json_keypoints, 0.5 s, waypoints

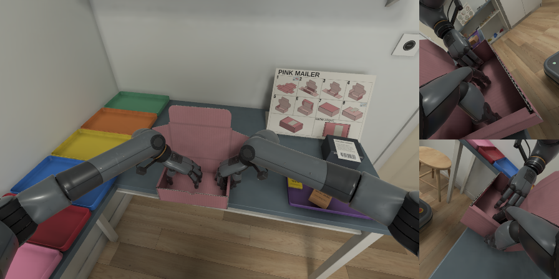R 563 2 807, 0 -12 -99, 1 99 -12, 4, tips 17 45 122, 25 65 123, 6 66 123, -14 66 120. L 559 173 800, 3 0 -100, -10 100 0, 79, tips 17 1 124, 28 -95 125, 6 -95 125, -17 -95 121. Base. Head 9 41. Camera 132 12 1401, 74 11 -66, 15 -99 0
{"right": {"points": [564.0, 16.2, 926.4, 563.3, -9.9, 808.6, 563.5, 14.0, 805.8], "thumb": [17.1, 45.2, 122.0], "index": [25.2, 65.2, 123.4], "middle": [5.6, 66.4, 122.5], "ring": [-14.3, 66.4, 120.2]}, "left": {"points": [554.8, 173.0, 920.1, 553.8, 222.4, 800.1, 563.3, 123.9, 800.3], "thumb": [17.0, 0.8, 123.6], "index": [27.9, -94.5, 124.9], "middle": [5.6, -94.8, 124.8], "ring": [-16.9, -95.1, 121.1]}, "base": [0.0, 0.0, 0.000], "head": [0.150, 0.720]}

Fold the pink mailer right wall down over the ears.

{"right": {"points": [565.0, 16.8, 922.6, 563.8, -8.0, 804.8, 564.1, 11.8, 802.3], "thumb": [21.1, 69.9, 109.1], "index": [24.2, 52.8, 119.5], "middle": [5.6, 62.8, 121.5], "ring": [-14.4, 64.0, 119.3]}, "left": {"points": [565.0, 166.2, 924.4, 578.4, 218.1, 806.1, 587.5, 118.6, 805.6], "thumb": [17.0, 1.9, 123.6], "index": [27.8, -94.5, 124.9], "middle": [5.6, -94.0, 124.9], "ring": [-16.5, -94.7, 121.0]}, "base": [0.1, 0.0, 0.000], "head": [0.151, 0.720]}
